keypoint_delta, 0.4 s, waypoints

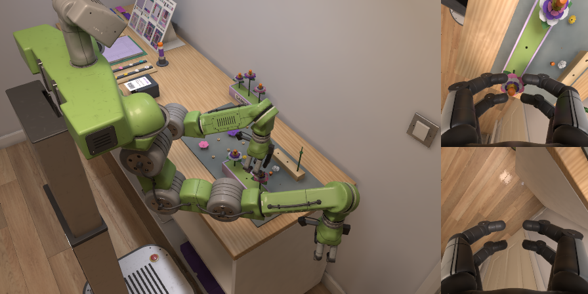R 312 1040 639, 0 100 0, 19 0 98, 25, tips 19 -20 131, 18 20 130, -18 20 130, -18 -20 131. L 135 1007 941, 0 100 0, 52 0 86, 20, tips 18 18 130, 18 -18 130, -18 -17 130, -18 18 130. Base. Camera 1180, 0 69 72, 100 0 0

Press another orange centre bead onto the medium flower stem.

R500500500499500495501500504t500500500i500501500m500500500r500500499 L500500499494500491505500510t500494500i500506501m500506501r500494501 B500500500
